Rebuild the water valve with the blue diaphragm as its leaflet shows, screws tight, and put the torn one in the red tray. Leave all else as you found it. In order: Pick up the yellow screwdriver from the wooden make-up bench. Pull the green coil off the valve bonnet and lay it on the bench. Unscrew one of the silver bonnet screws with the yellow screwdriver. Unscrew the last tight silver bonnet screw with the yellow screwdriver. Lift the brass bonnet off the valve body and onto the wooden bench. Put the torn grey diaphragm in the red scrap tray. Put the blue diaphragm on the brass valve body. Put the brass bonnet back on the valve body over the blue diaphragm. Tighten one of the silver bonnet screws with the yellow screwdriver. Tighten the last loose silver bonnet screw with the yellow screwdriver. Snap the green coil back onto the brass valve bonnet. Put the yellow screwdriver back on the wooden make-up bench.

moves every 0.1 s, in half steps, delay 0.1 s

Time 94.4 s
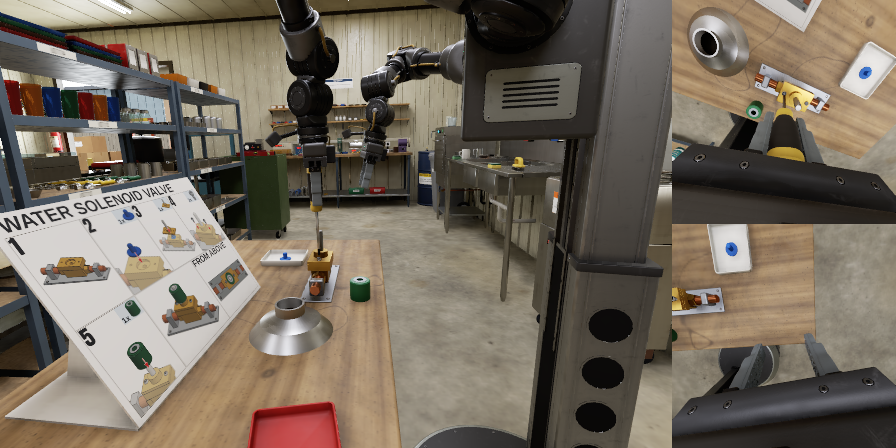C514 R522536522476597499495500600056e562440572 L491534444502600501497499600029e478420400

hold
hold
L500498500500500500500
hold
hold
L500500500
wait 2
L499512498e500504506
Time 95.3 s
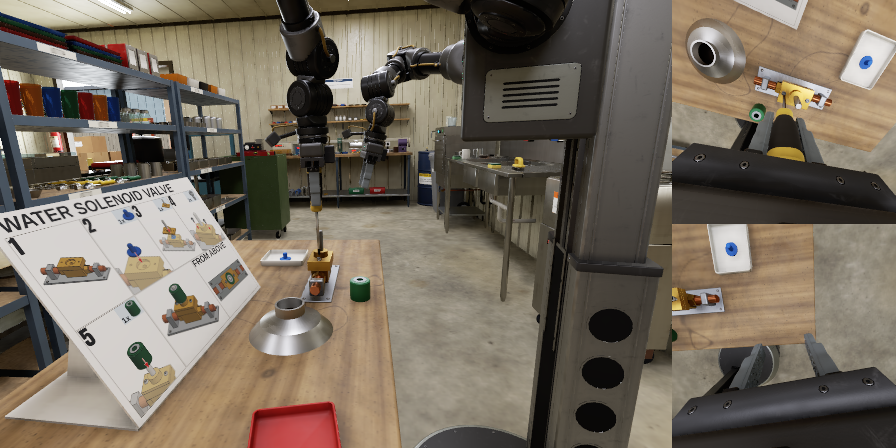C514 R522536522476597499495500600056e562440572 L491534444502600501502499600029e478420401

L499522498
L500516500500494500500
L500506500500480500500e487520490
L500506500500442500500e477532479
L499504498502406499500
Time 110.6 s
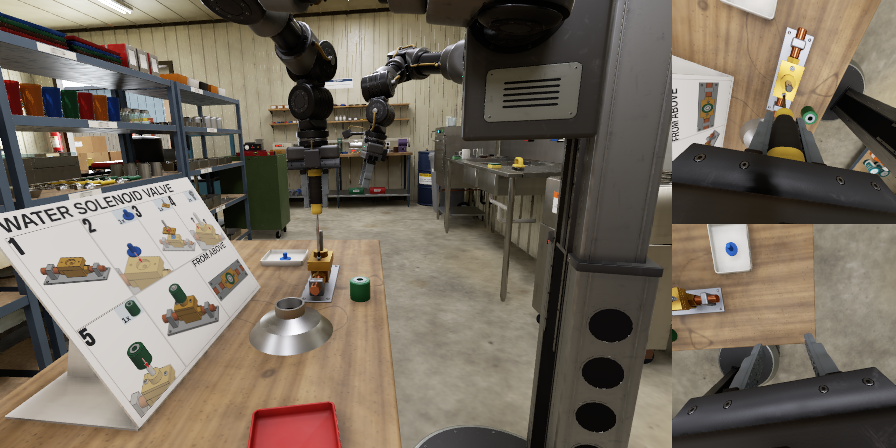C514 R522536522476597499495500600056e562440572 L490536444501600499600499508029e469441393

L500508500500430500500
L499508498500474500500
hold
hold
R490504480499496498483 L499488498
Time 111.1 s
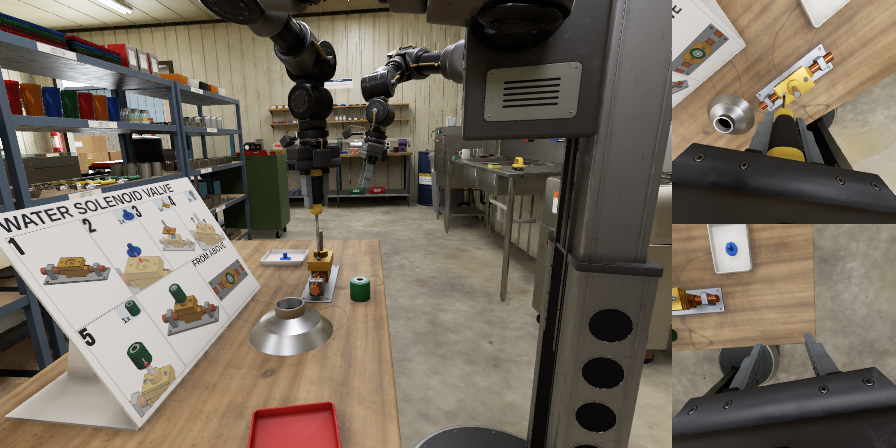C514 R522536522476597499495500600056e562440572 L490536444501600499582499557029e468442393

R481508458500490496500 L499464498
R468512431503484492500e402488444 L496432491
R460514410503480492500e382490420 L495418476e506432465
R457516399503478492500 L489434446e506426444
R459518398503478490500 L484462418e498446419
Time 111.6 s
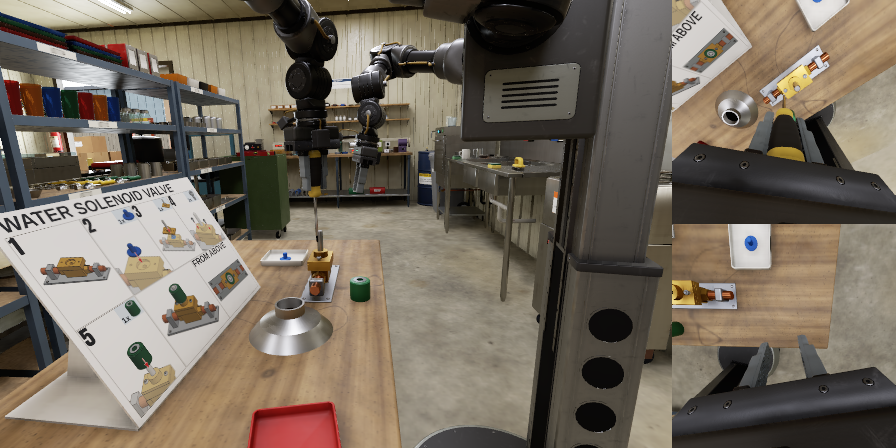C514 R516538509480598498484499599039e543439561 L490524442501600499582500557029e469432389

R457520399503478490500 L483482403e489476403
R456522399503476490500 L482494402499500498500e490490400
R455520397503476490500 L481500398
R457518399503478490500 L483500397
R459516398503478492500 L483500397
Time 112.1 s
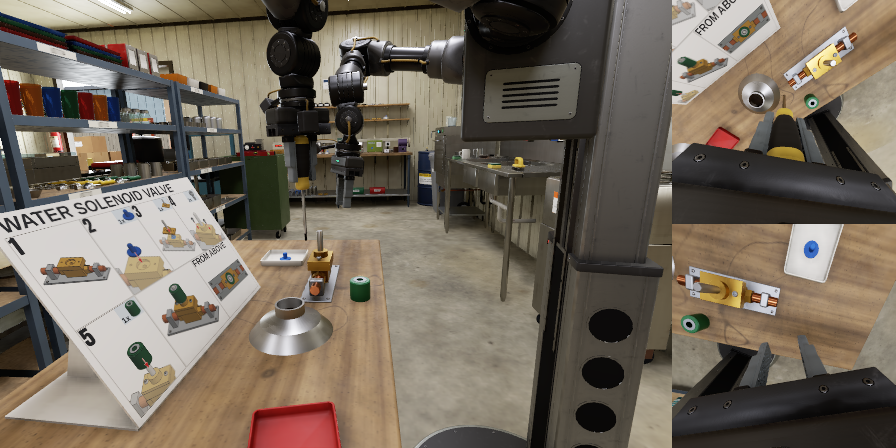C514 R504544482490599498463498593039e519442534 L485518417501600500582499557029e468425364

R460518400503478492500e453518394 L481500398
R463516407503478492500e464512398 L482498400
R467514418503480492500e473508405 L484498401
R476508441502486495500 L484498412
R484506461501492497500 L487498425
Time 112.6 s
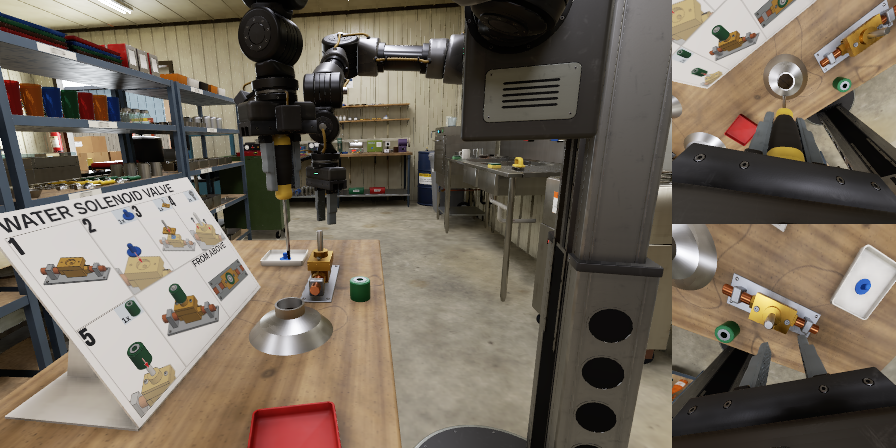C514 R494548456499600500445499584039e507446506 L480518390502600500582499557029e472427334

R493502481 L492500447e523504445
L496502467
R499500503498500501500 L496500484
hold
hold
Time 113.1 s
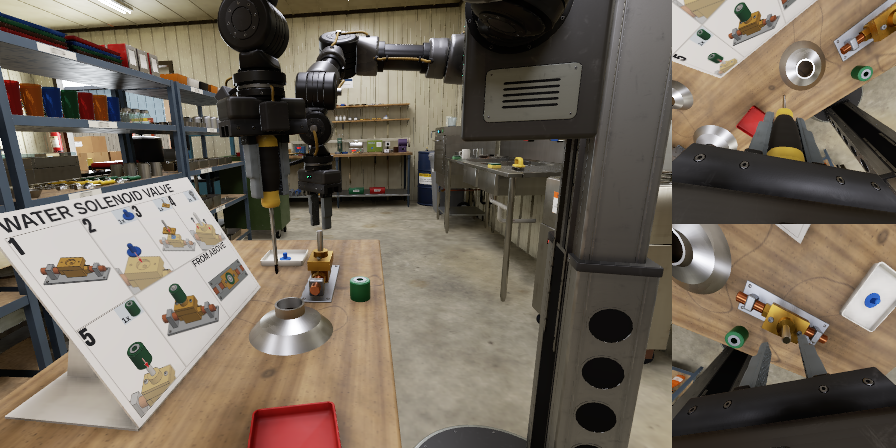C514 R492549451500600500442500582039e506447500 L478519376502600499582499557029e477429320

hold
hold
R499516503 L503500501
R495534504
R495548504
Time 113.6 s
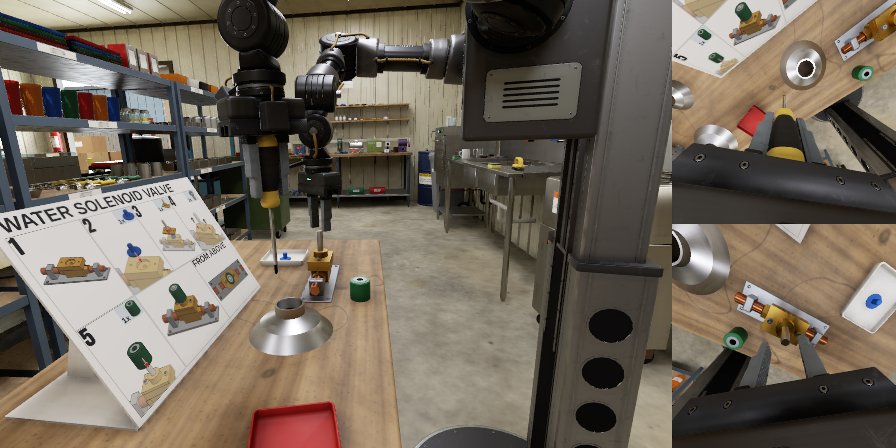C514 R492551451500600500442500582039e506448500 L478519376502600499582499557029e477429320

R493554505
R497544503
R500528500
R500512500
R502504499
